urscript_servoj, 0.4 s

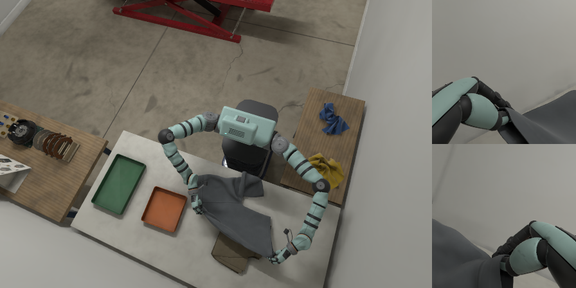R joints 140 61 -135 114 -13 -42 -170, 640 -65 142, 40 62 -68, 82 9 56, 0, tips 13 35 104, 18 41 105, 3 38 105. L joints 97 85 -89 72 4 31 108, 722 356 150, 39 -61 -68, -83 9 -56, 0, tips 14 -38 104, 18 -43 105, 3 -35 104. Torso joints 111. Base. Camera 681 192 1580, -30 -22 -93, -37 92 -10
servoj([2.4477, 1.0581, -2.3528, 1.9896, -0.2331, -0.7395, -2.9733]) # right
rq_move(255) # right
set_thumb([0.013, 0.035, 0.104]) # right
set_index([0.018, 0.041, 0.105]) # right
set_middle([0.003, 0.038, 0.105]) # right
servoj([1.6857, 1.4855, -1.5452, 1.2544, 0.0691, 0.5442, 1.8883]) # left
rq_move(255) # left
set_thumb([0.014, -0.038, 0.104]) # left
set_index([0.018, -0.043, 0.105]) # left
set_middle([0.003, -0.035, 0.104]) # left
set_torso([0.111])
set_base([0.000, 0.000, 0.0000])

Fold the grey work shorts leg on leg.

servoj([2.4421, 1.0550, -2.3510, 1.9814, -0.2378, -0.7347, -2.9706]) # right
set_thumb([0.017, 0.068, 0.084]) # right
set_index([0.015, 0.019, 0.091]) # right
set_middle([0.005, 0.026, 0.097]) # right
servoj([1.6871, 1.4768, -1.5487, 1.2428, 0.0665, 0.5465, 1.8909]) # left
set_thumb([0.018, -0.068, 0.084]) # left
set_index([0.015, -0.020, 0.092]) # left
set_middle([0.005, -0.027, 0.098]) # left
set_base([0.005, 0.000, 0.0000])
